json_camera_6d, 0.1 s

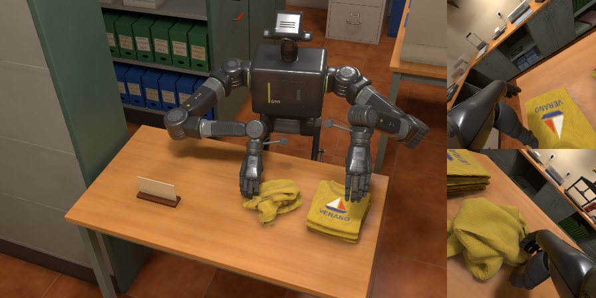R 119 147 1764, 5 77 63, -22 63 -75, 60, tips 15 9 124, 21 84 125, 4 85 125, -12 85 122, -27 87 109. L 399 114 1526, 5 77 64, 22 -63 74, 96, tips 15 12 123, 21 -106 124, 4 -106 125, -13 -107 122, -28 -104 102. Base. Camera 1260, -5 -77 -64
{"right": {"position": [0.119, 0.147, 1.764], "rotation": [0.975, 0.100, -0.199, -0.217, 0.626, -0.749], "gripper": 0.060, "thumb": [0.015, 0.009, 0.124], "index": [0.021, 0.084, 0.125], "middle": [0.004, 0.085, 0.125], "ring": [-0.012, 0.085, 0.122], "little": [-0.027, 0.087, 0.109]}, "left": {"position": [0.399, 0.114, 1.526], "rotation": [-0.975, -0.102, 0.196, 0.215, -0.632, 0.745], "gripper": 0.096, "thumb": [0.015, 0.012, 0.123], "index": [0.021, -0.106, 0.124], "middle": [0.004, -0.106, 0.125], "ring": [-0.013, -0.107, 0.122], "little": [-0.028, -0.104, 0.102]}, "base": [0.000, 0.000, 0.000]}

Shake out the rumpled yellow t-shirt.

{"right": {"position": [0.119, 0.147, 1.764], "rotation": [0.975, 0.101, -0.197, -0.217, 0.629, -0.747], "gripper": 0.060, "thumb": [0.015, 0.009, 0.124], "index": [0.021, 0.084, 0.125], "middle": [0.004, 0.085, 0.125], "ring": [-0.012, 0.085, 0.122], "little": [-0.027, 0.086, 0.109]}, "left": {"position": [0.399, 0.114, 1.526], "rotation": [-0.975, -0.101, 0.196, 0.216, -0.631, 0.745], "gripper": 0.096, "thumb": [0.015, 0.012, 0.123], "index": [0.021, -0.106, 0.124], "middle": [0.004, -0.106, 0.125], "ring": [-0.013, -0.107, 0.122], "little": [-0.028, -0.104, 0.102]}, "base": [0.000, 0.000, 0.000]}
